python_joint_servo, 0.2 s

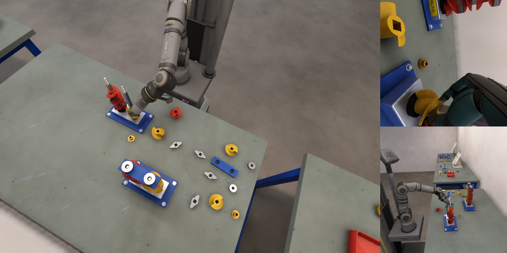R joints -16 -3 2 116 -58 54 40, 461 -11 851, -4 -62 -79, 100 -7 0, 13, tips 14 21 105, 13 54 105, 6 38 53. Torso joints 314. Base. Camera 707 327 1502, -41 -12 -90, -44 90 8
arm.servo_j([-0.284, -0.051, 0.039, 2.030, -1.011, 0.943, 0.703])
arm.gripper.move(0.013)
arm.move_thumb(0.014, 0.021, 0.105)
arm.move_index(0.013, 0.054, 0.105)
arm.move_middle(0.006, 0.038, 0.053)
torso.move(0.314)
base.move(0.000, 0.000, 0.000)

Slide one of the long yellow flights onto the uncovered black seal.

arm.servo_j([-0.282, -0.048, 0.036, 2.027, -1.003, 0.940, 0.695])
arm.gripper.move(0.000)
arm.move_thumb(0.015, 0.034, 0.101)
arm.move_index(0.015, 0.043, 0.102)
